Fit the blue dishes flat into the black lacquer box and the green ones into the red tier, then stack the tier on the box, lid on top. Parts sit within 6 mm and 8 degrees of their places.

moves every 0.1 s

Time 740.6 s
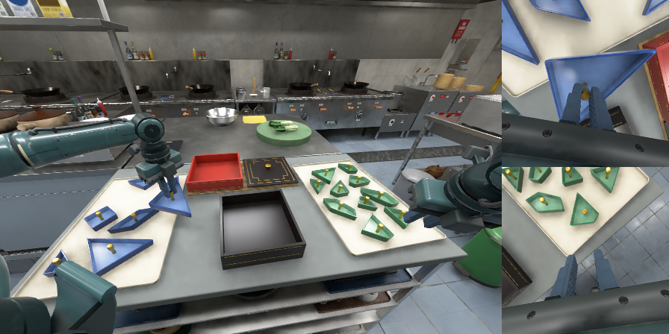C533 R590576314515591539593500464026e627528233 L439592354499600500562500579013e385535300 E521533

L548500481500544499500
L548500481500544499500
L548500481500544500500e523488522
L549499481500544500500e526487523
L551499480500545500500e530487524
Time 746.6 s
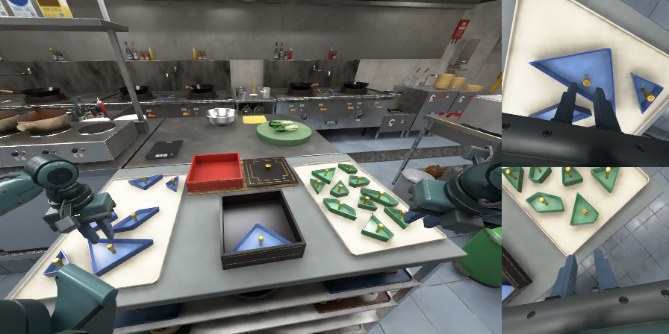C533 R590577314515591539593500464026e627528233 L400604323500600499406500465025e371556254 E521533

L499502500
L498512501
L497522502501500501500
L497525502
L498522500
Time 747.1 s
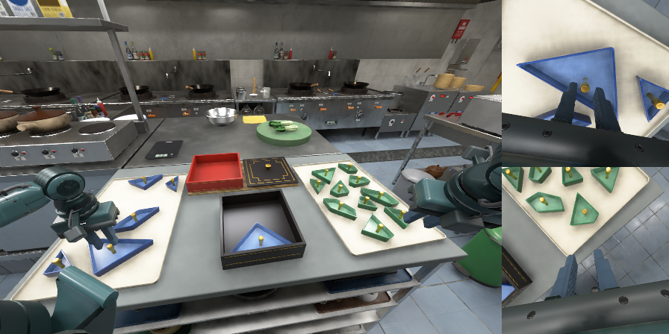C533 R590577314515591539593500464026e627528233 L399613324499600500406499465025e371555254 E521533

L500514500
L500507500500500500475
L500502500
hold
hold
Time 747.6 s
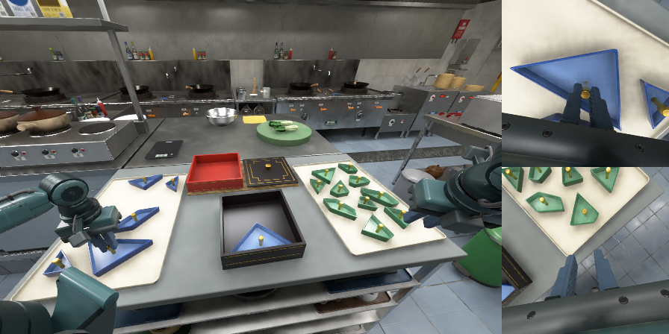C533 R590577314515591539593500464026e627528233 L399615324499600500406500465013e371555254 E521533

L500497500e501504500
L500483500e501505499
L502466500e500502499
L509452502500499500500e500498509
L520449505500496500500e500495520
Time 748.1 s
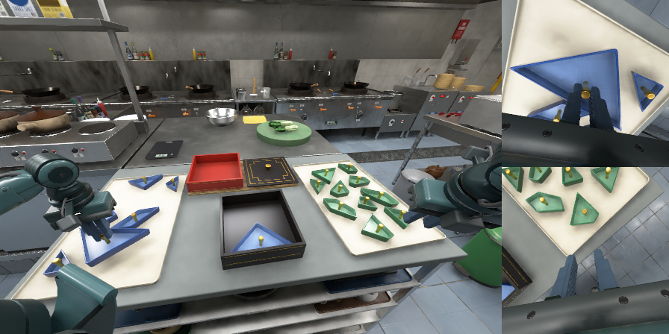C533 R590577314515591539593500464026e627528233 L402600324499600501407500464013e371556254 E521533

L538462509499487500500e500490533
L553480511499477499500
L560493512499468499500
L562498512499463499500
L562500512499459499500
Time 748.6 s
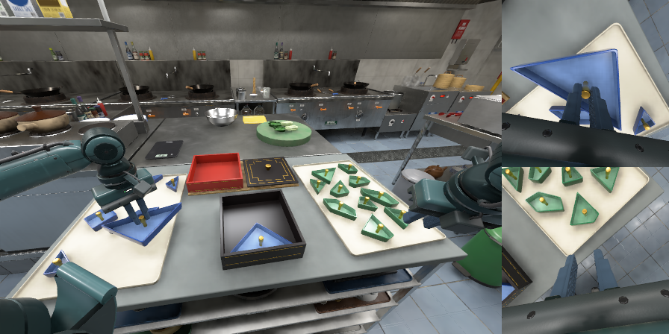C533 R590577314515591539593500464026e627528233 L430592330499600500436500423013e373547277 E521533

L562500513499457499500
L561500513499456499500
L561500513499456499500
L562500513499457499500e543476551
L562500514499459500500e549477548
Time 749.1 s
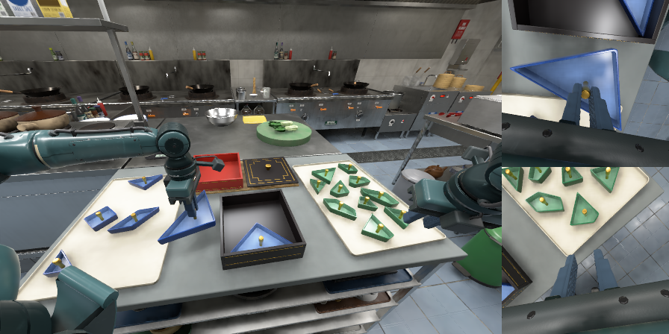C533 R590577314515591539593500464026e627528233 L462592336499600499509500400013e390534305 E521533

L561500514500463500500e551481542
L558501513500468499500e551487535
L546504511500477499500
L531507508500486499500
L516505504
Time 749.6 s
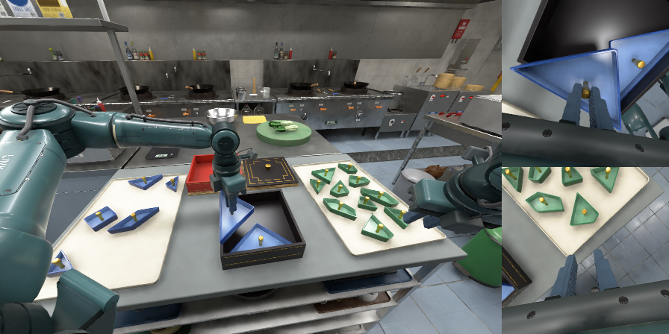C533 R590577314515591539593500464026e627528233 L485594341499600499549500413013e413528321 E521533

L505502501501498499500
hold
hold
hold
hold
